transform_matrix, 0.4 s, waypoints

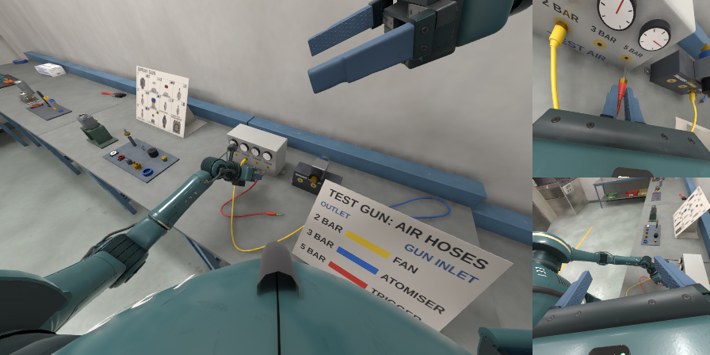R 345 -47 520, 11 89 -45, 99 -11 3, 110. L 588 62 62, 49 -55 -68, -44 -82 36, 13. Base. Head 3 47. Camera 109 4 573, 68 3 -73, 5 -100 0
right matrix: 0.027 0.994 0.109 0.345 0.453 -0.109 0.885 -0.047 0.891 0.026 -0.453 0.520; gripper: 0.110
left matrix: 0.754 -0.440 0.487 0.588 -0.123 -0.823 -0.554 0.062 0.645 0.358 -0.675 0.062; gripper: 0.013
base: 0.000 0.000 0.000
head: 0.046 0.820

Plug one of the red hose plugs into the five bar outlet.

right matrix: 0.025 0.994 0.110 0.345 0.453 -0.110 0.885 -0.047 0.891 0.028 -0.453 0.520
left matrix: 0.757 -0.429 0.492 0.590 -0.113 -0.828 -0.549 0.061 0.643 0.360 -0.676 0.061; gripper: 0.000
head: 0.047 0.819
